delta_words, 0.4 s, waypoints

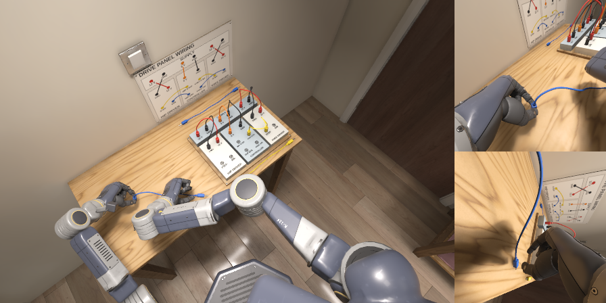R -164 904 298, 62 76 19, -29 0 96, 10, tips 15 29 124, 15 65 126, 6 44 75, -10 40 66, -21 39 60. L -365 895 278, 40 91 6, 15 0 -99, 1, tips 15 -35 124, 16 -57 126, 6 -45 63, -11 -43 56, -22 -42 51. Base. Camera 957, -3 89 45, 100 3 0

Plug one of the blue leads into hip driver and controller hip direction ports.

R right 0 close 1t500500500i500500500m500500500r500500500l500500500 L left 11 down 11 near 42 tipaway 2 ccw 7 tipright 10 close 1t501492498i501508497m500500500r500500500l500500500
